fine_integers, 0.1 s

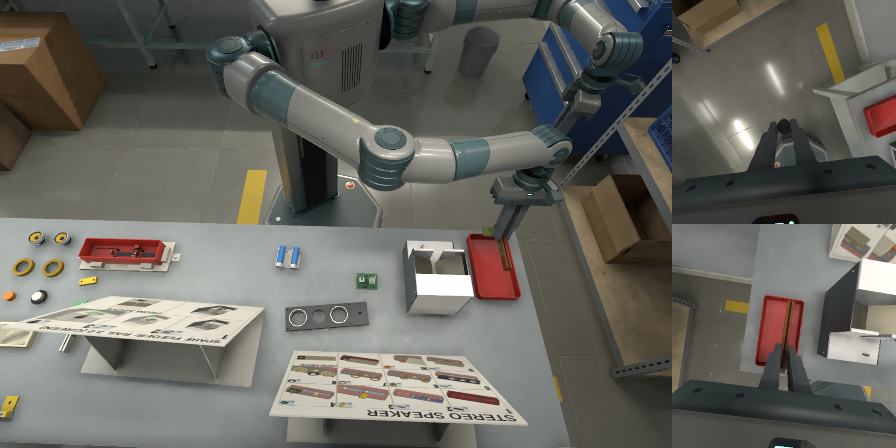R 653 190 133, 21 -14 -97, -53 -85 1, 12. L 500 500 189, 0 0 -100, 66 -75 0, 24. Base. Camera 823 -392 919, -45 25 -86, 50 87 0
65271,18994,13276,29231,-8295,3690,1159,50040,50044,18888,-29419,-11007,-15,2407,0,0,0

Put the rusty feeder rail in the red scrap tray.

65838,19614,9950,29267,-8289,3833,1,50043,50052,18884,-29425,-11010,-11,1495,12,-1,1
